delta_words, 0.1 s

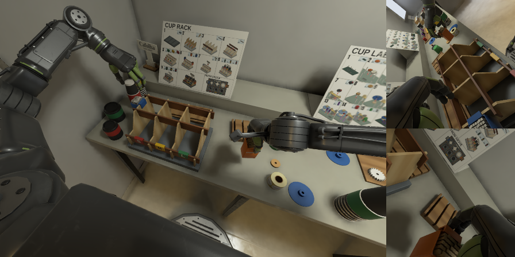R 216 443 282, 14 99 -1, 5 0 100, 47, tips 15 15 124, 24 76 125, 6 77 125, -10 43 55, -22 42 51. L -242 350 494, 5 99 14, -94 0 33, 71, tips 15 -3 125, 24 -90 125, 6 -89 125, -10 -40 66, -21 -39 59. Base. Head 20 52. Camera 596, 0 79 61, 100 0 0

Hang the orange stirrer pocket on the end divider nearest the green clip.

R left 8 up 5 away 10 ccw 8 close 15t501523496i499489498m500489497r500500500l500500500 L up 1 tipaway 0 open 1t500501500i500499500m500499500r500500500l500500500 B500500500 E499500
